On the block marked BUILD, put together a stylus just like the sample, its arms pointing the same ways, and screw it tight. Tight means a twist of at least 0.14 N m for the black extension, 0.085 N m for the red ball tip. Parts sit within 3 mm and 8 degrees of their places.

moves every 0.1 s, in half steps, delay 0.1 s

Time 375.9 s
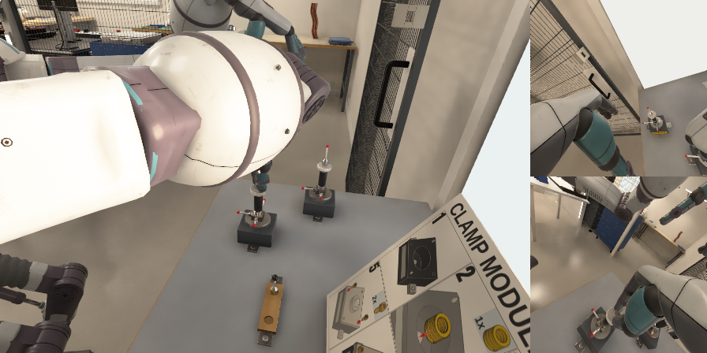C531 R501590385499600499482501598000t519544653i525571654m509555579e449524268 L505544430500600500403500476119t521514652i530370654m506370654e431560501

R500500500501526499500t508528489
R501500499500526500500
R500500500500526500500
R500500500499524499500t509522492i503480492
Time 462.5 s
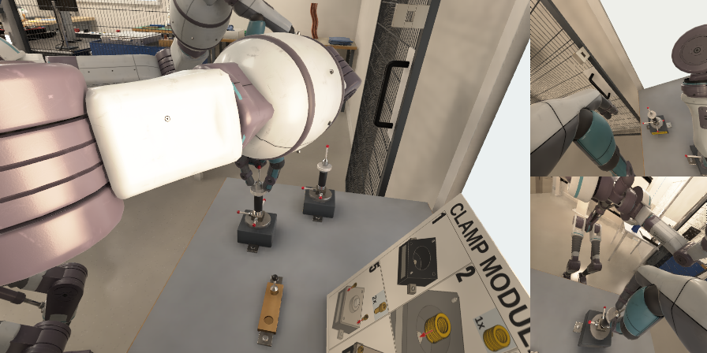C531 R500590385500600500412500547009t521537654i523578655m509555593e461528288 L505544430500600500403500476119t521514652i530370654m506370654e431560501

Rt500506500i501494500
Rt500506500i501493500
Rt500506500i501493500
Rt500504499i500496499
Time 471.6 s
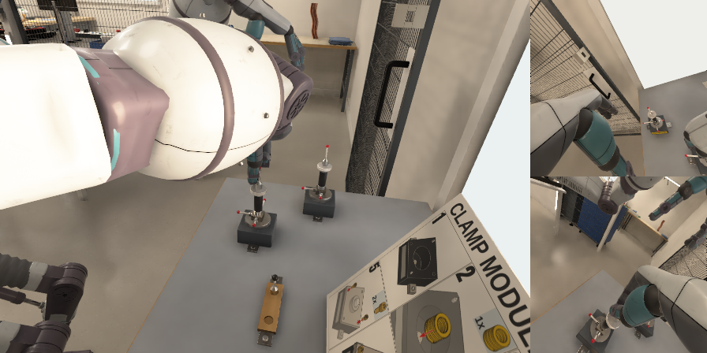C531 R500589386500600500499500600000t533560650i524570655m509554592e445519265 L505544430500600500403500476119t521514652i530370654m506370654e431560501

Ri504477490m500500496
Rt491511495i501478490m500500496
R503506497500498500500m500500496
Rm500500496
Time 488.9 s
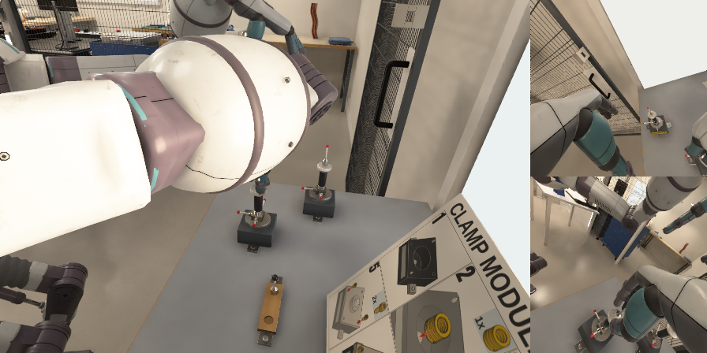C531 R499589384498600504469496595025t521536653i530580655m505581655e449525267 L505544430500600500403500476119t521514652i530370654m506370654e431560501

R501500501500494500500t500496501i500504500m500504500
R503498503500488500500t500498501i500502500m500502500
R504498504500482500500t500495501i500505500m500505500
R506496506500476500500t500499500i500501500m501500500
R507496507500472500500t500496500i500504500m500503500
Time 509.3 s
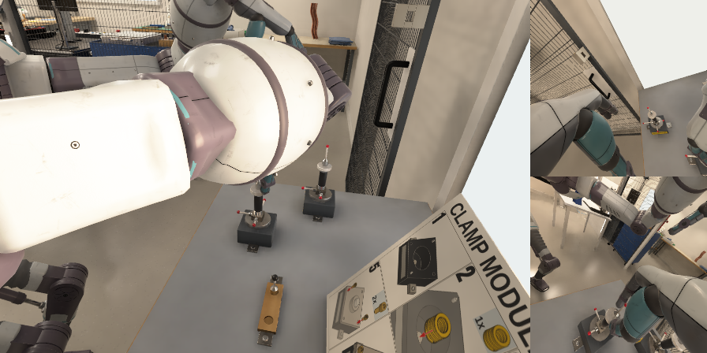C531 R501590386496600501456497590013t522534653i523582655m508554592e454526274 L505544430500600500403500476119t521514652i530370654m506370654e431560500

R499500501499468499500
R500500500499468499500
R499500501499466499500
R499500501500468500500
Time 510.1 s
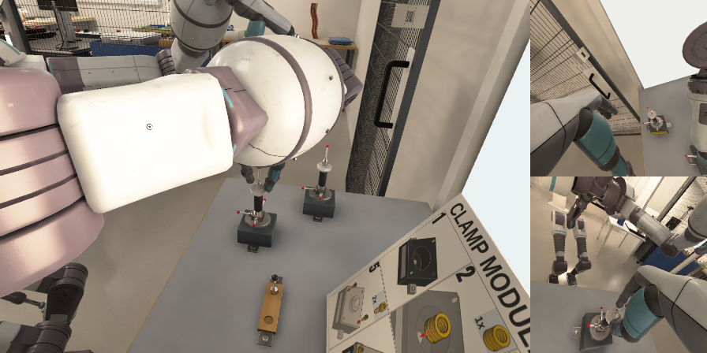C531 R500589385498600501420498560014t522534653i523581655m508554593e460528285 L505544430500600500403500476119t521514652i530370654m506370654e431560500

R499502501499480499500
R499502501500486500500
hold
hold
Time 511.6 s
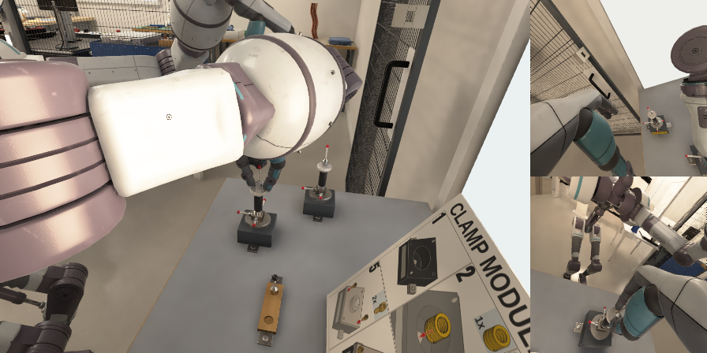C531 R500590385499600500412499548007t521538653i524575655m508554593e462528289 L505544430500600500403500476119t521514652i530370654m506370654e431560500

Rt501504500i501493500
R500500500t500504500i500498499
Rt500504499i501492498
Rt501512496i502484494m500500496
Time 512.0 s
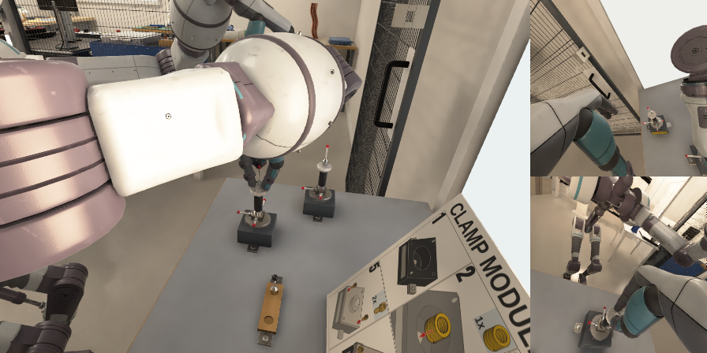C531 R500590385499600500412499547002t521541654i524572656m508554593e462528289 L505544430500600500403500476119t521514652i530370654m506370654e431560500

Rt502520493i504476491
Rt503522492i505475489m500500496
Ri504475490m500500496
Rm500500496
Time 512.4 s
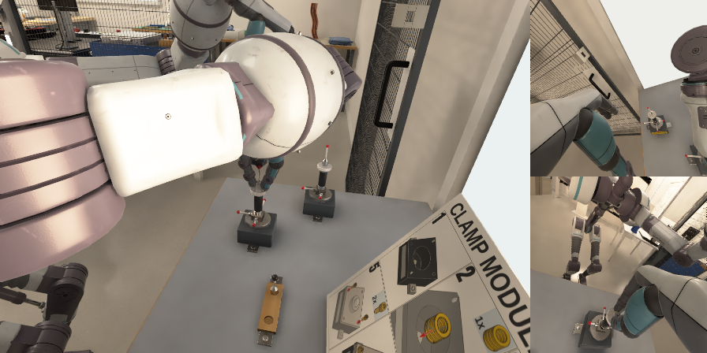C531 R500590385499600500412499548000t521542653i527569655m508555589e462528288 L505544430500600500403500476119t521514652i530370654m506370654e431560500

Ri494486493m500500496
Rt503517494i496500500m500500496
Ri498498499m500500496
Ri500497499m501500497
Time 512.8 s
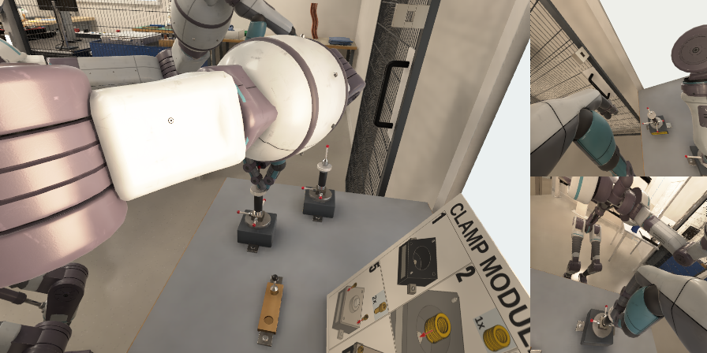C531 R501590384499600500412499548000t519548651i529550648m508555585e462528288 L505544430500600500403500476119t521514652i530370654m506370654e431560500

Rt507517495m501500497
Ri501497499m501500497
hold
Ri500497499m500500498
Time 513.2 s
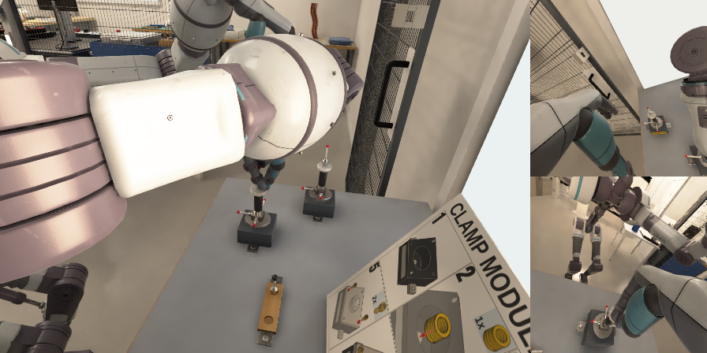C531 R501590384499600499412500548000t516548651i529548648m509556580e462528289 L505544430500600500403500476119t521514652i530370654m506370654e431560500

Rt507518494i499498500
hold
Ri499496498
Rt507521493i500493496
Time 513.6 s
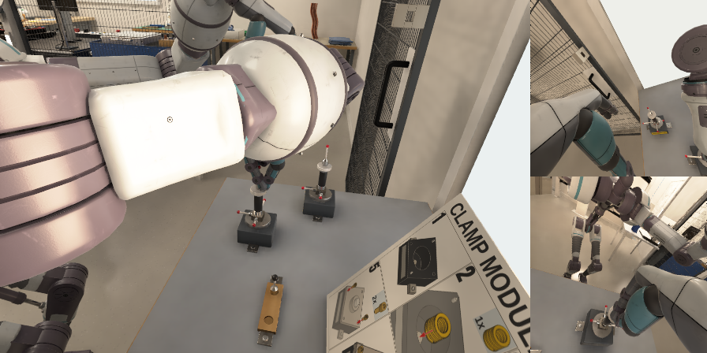C531 R501590384500600500412500548000t516548651i529548649m509556579e461528288 L505544430500600500403500476119t521514652i530370654m506370654e431560500

hold
Ri500494497
hold
hold
Ri501493496
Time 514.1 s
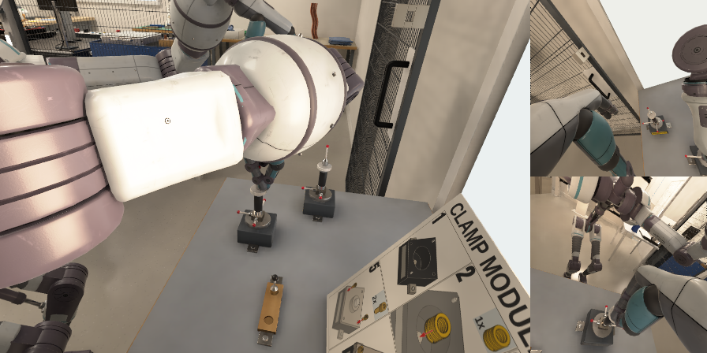C531 R501590384500600500412500548000t515548652i528548649m509556578e461528288 L505544430500600500403500476119t521514652i530370654m506370654e431560500

hold
hold
R496494507i501494497
R496494504t508513496i500502501m500500502
Rt507498500i497519505m500497505
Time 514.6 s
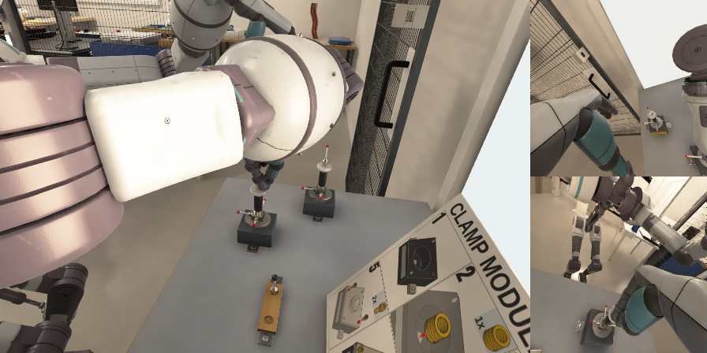C531 R501590384500600500412500548000t515548652i528548649m509556578e461528288 L505544430500600500403500476119t521514652i530370654m506370654e431560500

R494494506t506502501i497518506m500499509
R494492509t506498501i497521506m500499508
R493492510t506494502i495529507m500500508
R492494511t506490501i494535506m500500507
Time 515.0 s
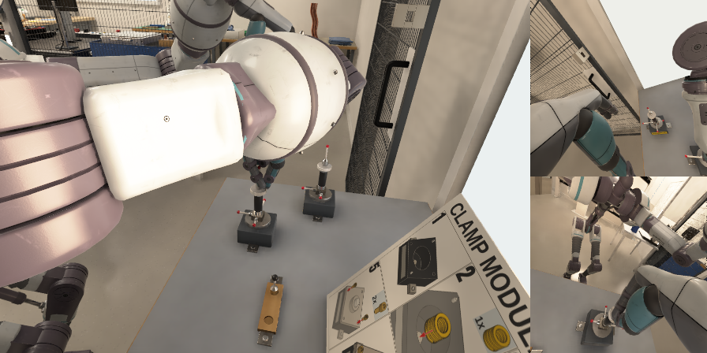C531 R501589384499600500412499548000t516548652i528552649m509554585e461528288 L505544430500600500403500476119t521514652i530370654m506370654e431560500

R495496511t506488501i493542506m499501507
R496500513t503489500i492547505m499501508
Ri492549504m499502508
Ri492545504
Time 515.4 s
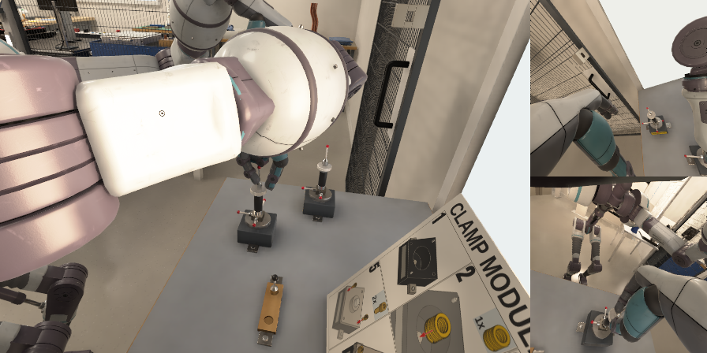C531 R501587383499600500412499548012t521534653i524579652m508554594e461527288 L505544429500600500403500476119t521514652i530370654m506370654e431560500

Ri499502501
Ri502481502m501500497
Ri502479501m501499497
Ri502487500m500499497
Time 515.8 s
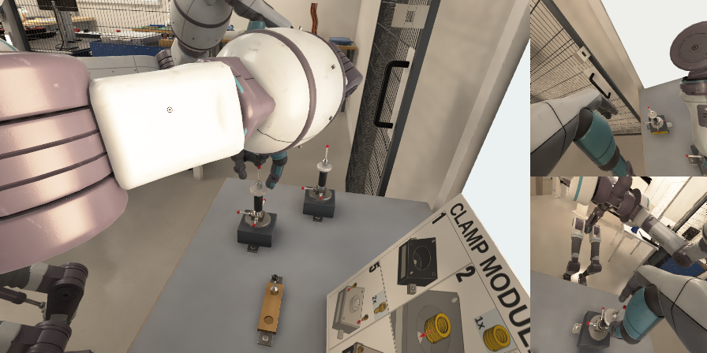C531 R500588386499600500412499547026t521531653i521599655m508555597e462527289 L505544431500600500403500476119t521514652i530370654m506370654e431560501

R500498497i501494500m500499497
R499498496m500500498
hold
R500500497
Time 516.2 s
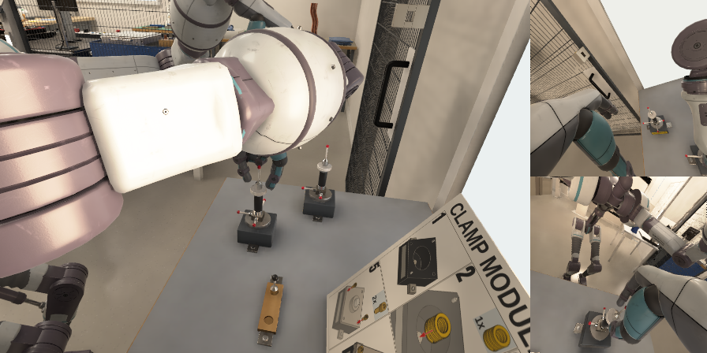C531 R500588385499600500412499548018t521531653i523586655m509554593e461527288 L505544430500600500403500476119t521514652i530370654m506370654e431560500

hold
hold
R501498504t500499500
R503492508t500498500i499501500
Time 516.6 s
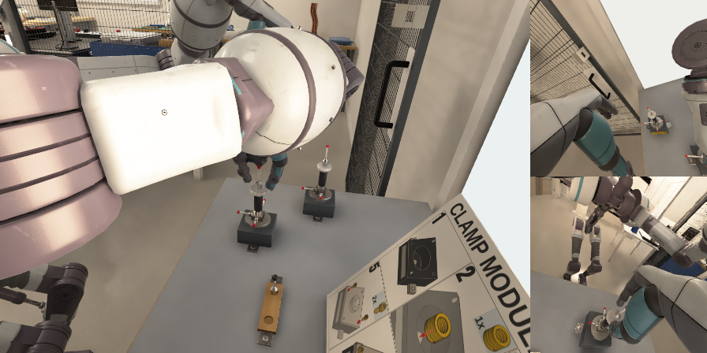C531 R500588384499600500412499548018t521531653i523586655m509554593e461527288 L505544430500600500403500476119t521514652i530370654m506370654e431560500

R502480507t500495500i499505499
R501468504t501499500i500501500
R500450500500504500500t500497500i499503500
R501440499500508500500i500501500
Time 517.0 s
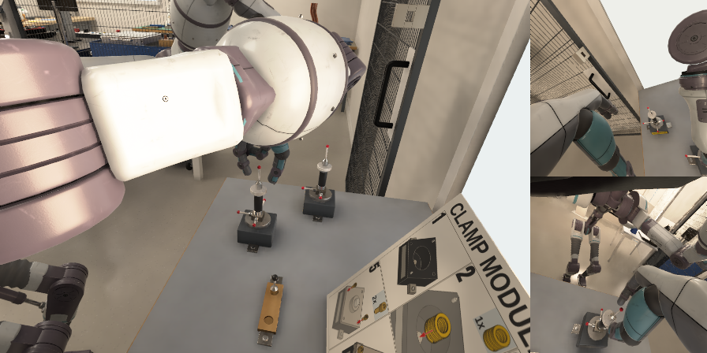C531 R501583386499600500412499548023t521528653i522588655m509554593e461525289 L505544430500600500403500476119t521514652i530370654m506370654e431560500

R500442494500514500500t500495500i499505500
R500452492500518500500t500499500i500501500
R500456483500526500500t500497500i499503500
R500454475500534500500t500499500i500501500
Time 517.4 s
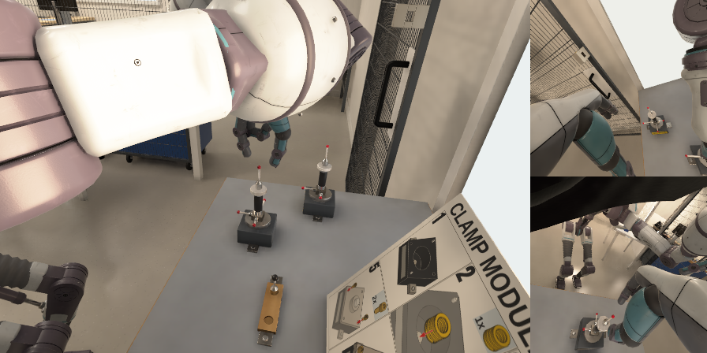C531 R501572384499600500417500557027t521525653i522591655m509554593e459521287 L505544430500600500403500476119t521514652i530370654m506370654e431560500

R498460465500538500500t500495500i499504500
R497472458500538500500t500499500i500501500
R495482451500538500500t501496500i500503500
R496486443500538500500t500499500i500501500
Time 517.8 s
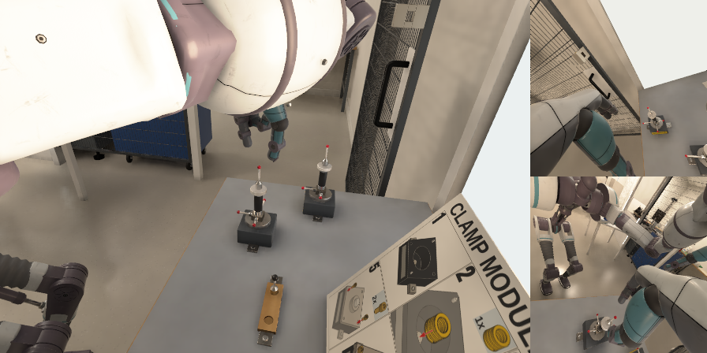C531 R500565377499600499435500576032t521522653i521594655m509554593e452517277 L505544430500600500403500476119t521514652i530370654m506370654e431560500

R495486439501538499500t500496500i500504500
R493488438501538499500t500499500i500501500
R493490438500540500500t500496500i500504500
R493494438501538501500t500499500i500501500
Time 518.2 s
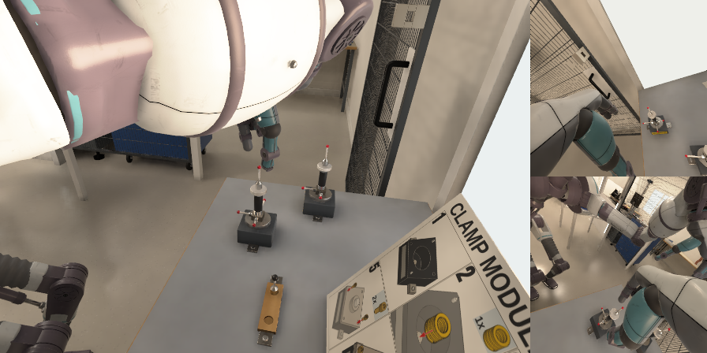C531 R499563365500600500457500590036t521519653i522597655m509554593e442518263 L505544430500600500403500476119t521514652i530370654m506370654e431560500

R495496436501538501500t500496500i500504500
R493496438500538500500t500493500i500506500e445524436
R493496441500538500500t500490500i500509500
R491498444500538500500t500489500i500511500
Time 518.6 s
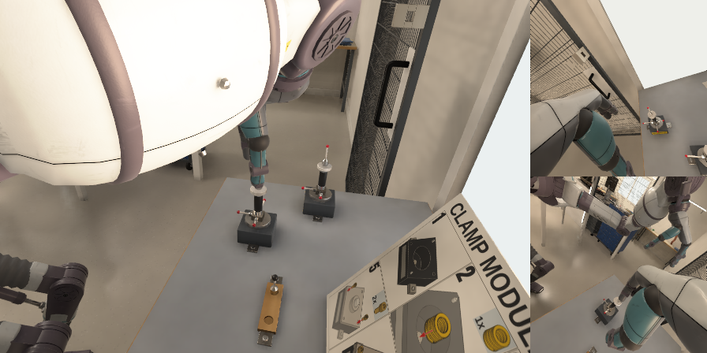C531 R497562353499600500483500599044t521514653i521602655m509554593e431521250 L505544430500600500403500476119t521514652i530370654m506370654e431560501

R492500442500538500500t500491500i500509500
R492500442500538500500
R492500442500538500500
R489500445499538499500
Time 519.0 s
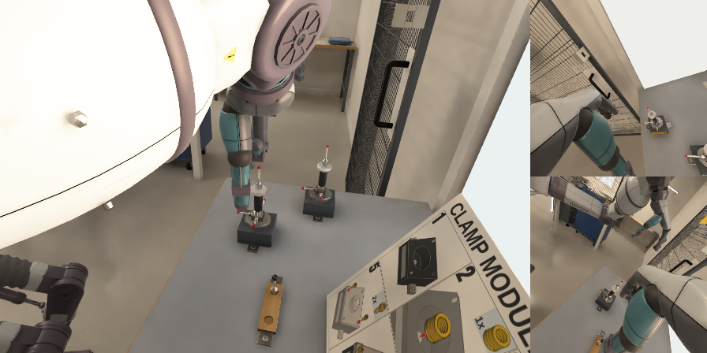C531 R496562342499600500510500599060t521504653i521613655m509554593e420526239 L505544430500600500403500476119t521514652i530370654m506370654e431560500

R489498445499538499500
R489498448500538500500
R489500448500538500500
R491500446500540500500
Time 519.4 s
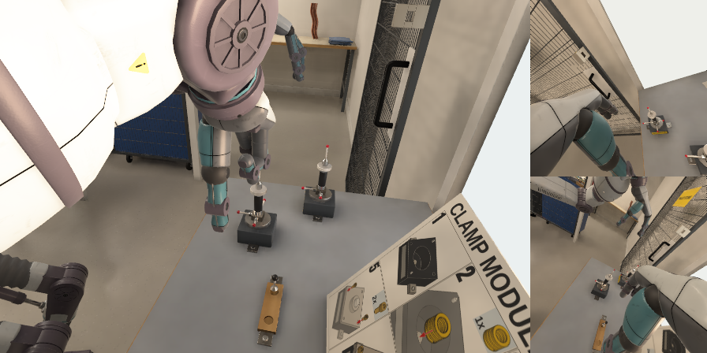C531 R493562331499600500536500593060t521503653i521613655m509554593e409532231 L505544430500600500403500476119t521514652i530370654m506370654e431560500

R491502446499540499500
R489500448499538499500
R488500446499538499500
R486498445499538501500
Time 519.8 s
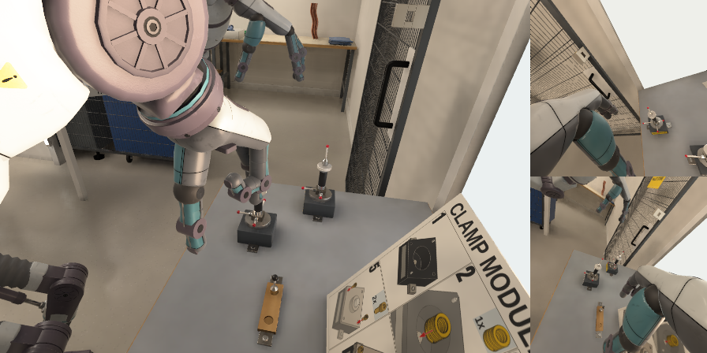C531 R491562320500600500560500580060t521503653i521613655m509554593e400540225 L505544430500600500403500476119t521514652i530370654m506370654e431560500

R488498444499538501500
R488498446500536500500
R489502456499530499500
R491502469497522500500
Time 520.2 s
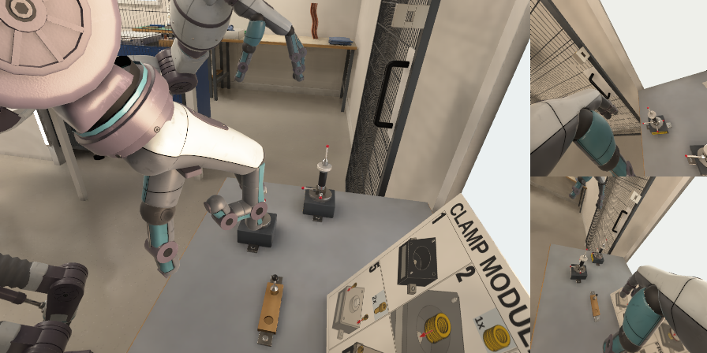C531 R489562309500600501579500562060t521503653i521613655m509554593e393549221 L505544430500600500403500476119t521514652i530370654m506370654e431560500

R497500486497512500500
hold
R500500500
hold
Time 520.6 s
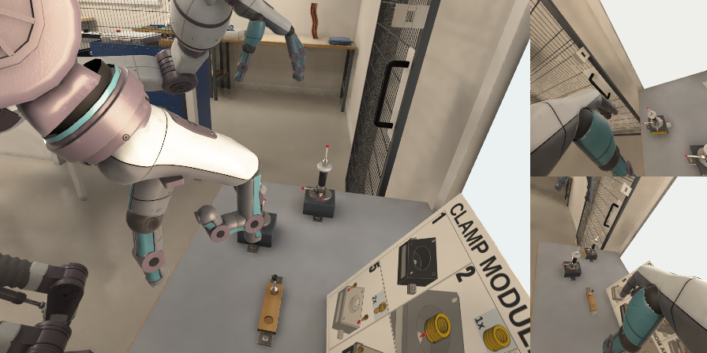C531 R488562306500600500583500555060t521503653i521613655m509554593e390553221 L505544430500600500403500476119t521514652i530370654m506370654e431560500

R500500500500500500500
Lm500501500
Li497500500m500518500
Li494500500m500549485
Li493500499m502566457
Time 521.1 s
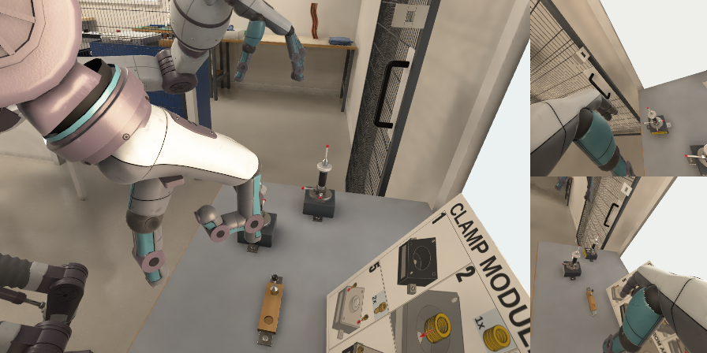C531 R488562306500600500583500555060t521503653i521613655m509554593e390553221 L505544430500600500403500476117t521514652i528371654m506382654e431560500

Li495500499m503553443
Lm503525456
hold
Lm500501494
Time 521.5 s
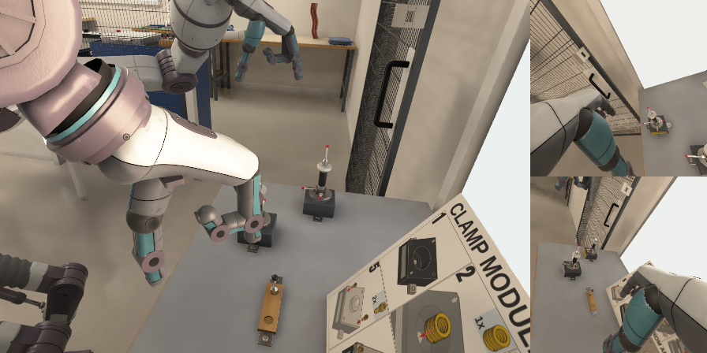C531 R488562306500600500583500555060t521503653i521613655m509554593e390553221 L505544430500600500403500476086t521514652i522371653m509445596e431560500

hold
Lt500497501i500503501
L497504500496498499500t500498501i500501501
L493508499490498496500t500501500i499504502e489510517
L486516495481496490500t500498500e475516534
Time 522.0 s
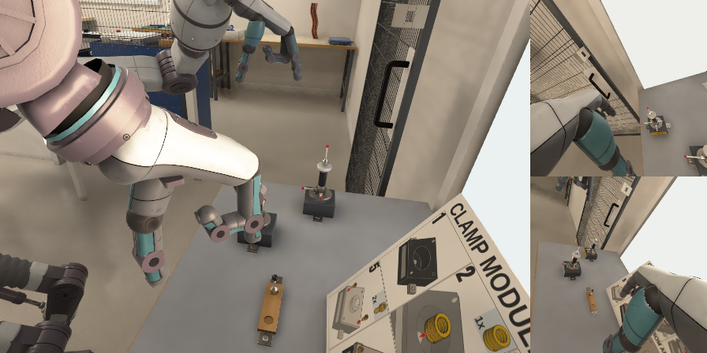C531 R488562306500600500583500555060t521503653i521613655m509554593e390553221 L505545430501600498403500475083t522512653i522372653m508445593e431561501

R500500500 L479522493474492486500t500496501i500506502e465522547
L474526492470490485500t500487503i500511502m500500498e458528554
L473530491469490484500t500497501i500501500m500500499e454532556
L474528486469492484500t500498500i500501499e455538549
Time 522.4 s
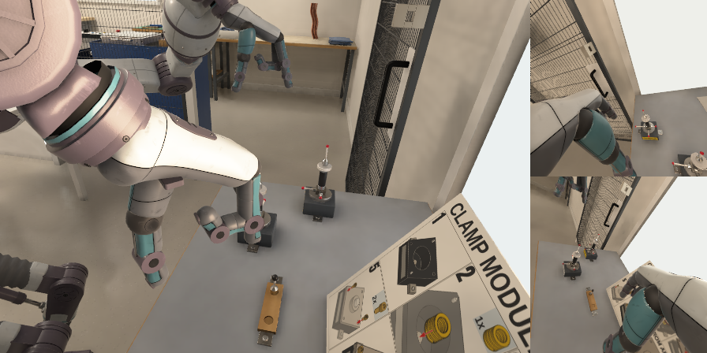C531 R488562306500600500583500555060t521503653i521613655m509554593e390553220 L502548428509598484404504471075t522508653i522380656m508445593e425565509

L476532485467492485500t500501499i500499499m500500501
L477534483467492485500t500496499i500502499
L477536483467490485500t500493499i500503499
L479536482469490484500t500491500i500504500
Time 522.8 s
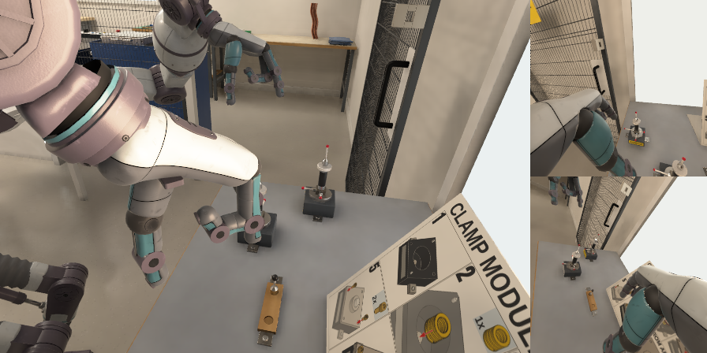C531 R488562306500600500583500555060t521503653i521613655m509554593e390553220 L497554425521591464407507464070t522504654i522382655m508445593e417575517

L480534483469492484500t500497500i500506500
L483536483469492484500t500496500i500506500e458576512
L484538482467492485500t500497500i500505500
L486540480467490485500t500493500i500506500
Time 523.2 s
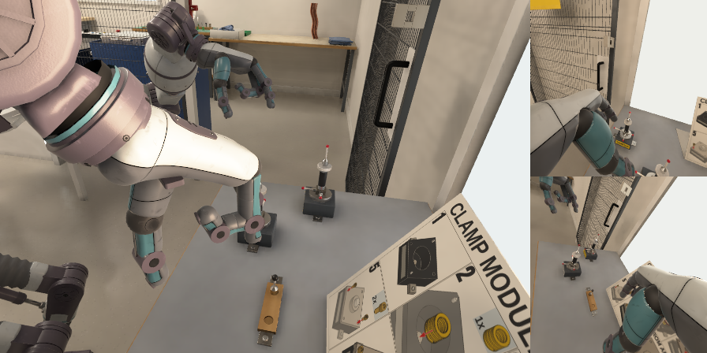C531 R488562306500600500583500555060t521503653i521613655m509554593e390553221 L494560420533578447411508456059t522497654i522389655m508445593e410591520

L486540480469490484500t500496500i500506500
L486540480469490484500t500494500i500505500
L486542478469492484500t500497500i500505500
L487542476469492484500t500494500i500505500e449588478
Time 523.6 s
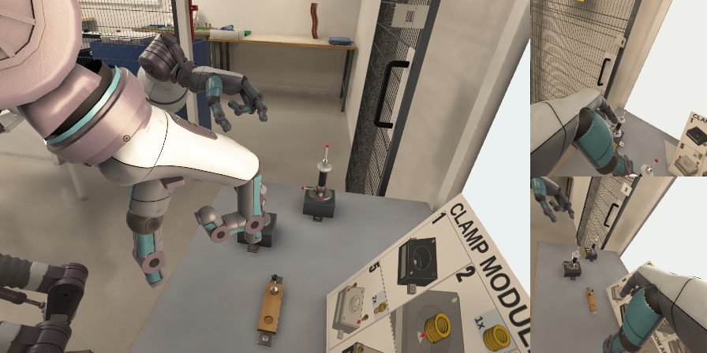C531 R488562306500600500583500555060t521503653i521613655m509554593e390553221 L491568416546558433415507448049t522490654i522396655m508445593e401607519

L488544475469490484500t500497500i500505500
L491546475469490484500t500494500i500505500
L491548472469490484500i500505500
L494548469469490484500t500494500i500505500e441598443
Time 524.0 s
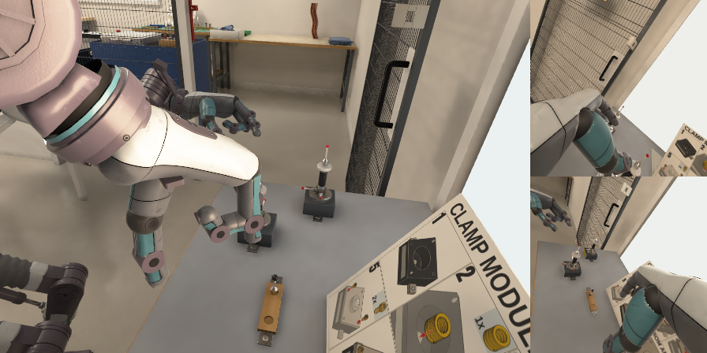C531 R488562306500600500583500555060t521503653i521613655m509554593e390553221 L489575411554540426419504442042t522485654i522402655m508445593e391626513

L495550468469490484500i500505500
L497550466467490482500t499496500i500505500
L498552465467490482500t499496500i500504500
L499546466473492485500t500496500i500504500e436586410
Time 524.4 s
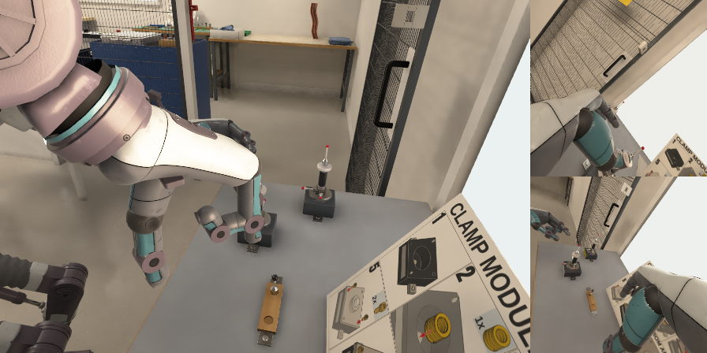C531 R488562306500600500583500555060t521503653i521613655m509554593e390553220 L488584404563515424423499436032t521479654i522409655m509445593e378645501

L501538470479492488500t500495500
L501524482486494492500t500499500i500501500
Lt501493499i501507499m500500498
Lt500498500i500501500m500501500
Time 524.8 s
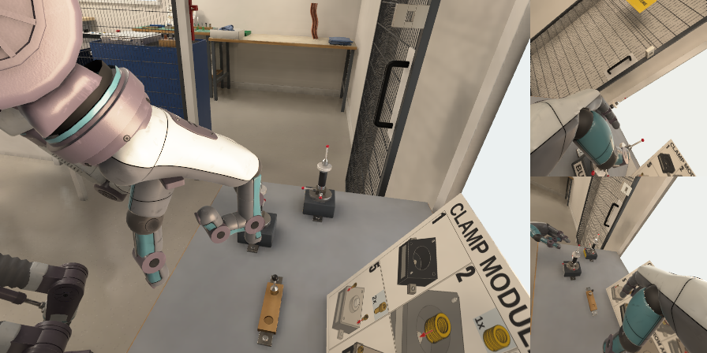C531 R488562306500600500583500555060t521503653i521613655m509554593e390553221 L488590399567500426426496433026t521475654i522411655m509445593e367659486

Lt500496499i500503499m500501500
Lt500501500i500497500m500500501
L503500497e504496504
L508500491t500497500i500501500m500499499
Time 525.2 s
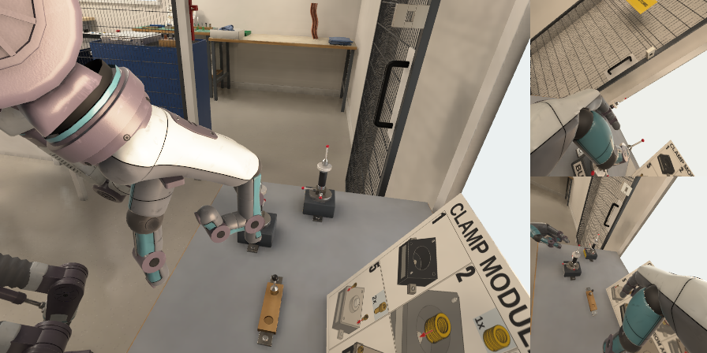C531 R488562306500600500583500555060t521503653i521613655m509554593e390553221 L488590399567500426426496433022t521472653i523413654m509446593e367660485

L515502484t500499500i500499500m500499500
L522504474m500500501
L528502468t500493499i500505500m500500499
L531502466t500499500i500499500m500500501e532500470
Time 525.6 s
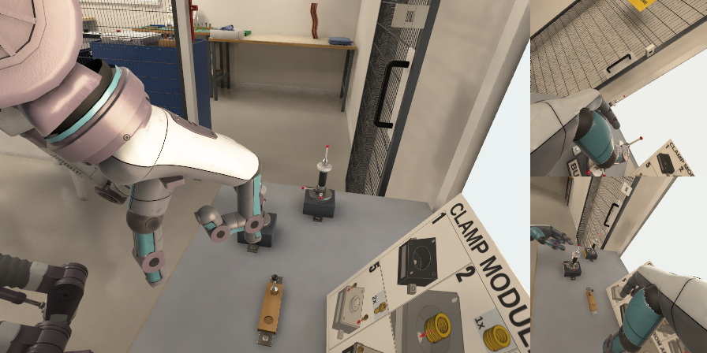C531 R488562306500600500583500555060t521503653i521613655m509554593e390553221 L491590395567500426426496433021t522470653i523412654m509445593e369660482

L532504467t500497501i500502501
L528504474t500499501i500502501m500500501
L524504478
L517502483t500497499i500504499
